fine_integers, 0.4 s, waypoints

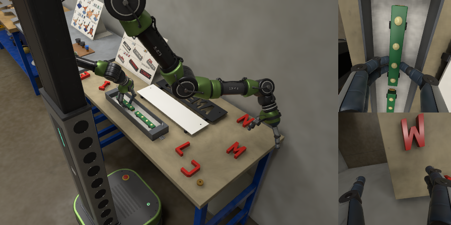R 531 -554 102, 0 0 -100, 7 100 0, 126, tips 0 -75 146, 12 74 147, -12 74 147. L 232 123 32, -5 0 -100, 100 -1 -5, 18, tips 0 18 144, 12 -18 146, -12 -18 146. Base. Camera -346 -947 961, 49 59 -64, 77 -64 0
53136,-55365,10244,-1037,-31379,-18,12610,0,-7489,14557,1152,7368,14672,-1152,7368,14672,23167,12308,3190,-22042,-21843,500,1835,0,1756,14415,1152,-1803,14600,-1151,-1774,14624,0,0,0

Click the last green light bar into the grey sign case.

53140,-55382,10244,-1036,-31374,-16,12610,0,-7483,14560,1152,7360,14675,-1151,7360,14675,23176,12326,2664,-22033,-21848,509,335,0,73,13704,1152,-213,14005,-1151,-182,14027,14,9,3
